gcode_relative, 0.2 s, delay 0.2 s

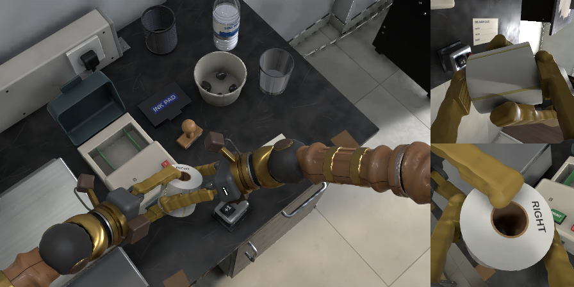R 414 263 216, -17 88 -44, 82 -13 -56, 69. L 405 280 224, 65 -54 -53, 54 -16 82, 65. Camera 148 167 1017, 41 4 -91, 10 -99 0

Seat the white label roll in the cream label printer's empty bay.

T1 G91 G1 X0.0 Y0.0 Z0.0 A0.0 B0.0 C0.0 S57.8
T2 G91 G1 X-0.1 Y0.2 Z-0.5 A0.0 B0.0 C0.0 S53.8
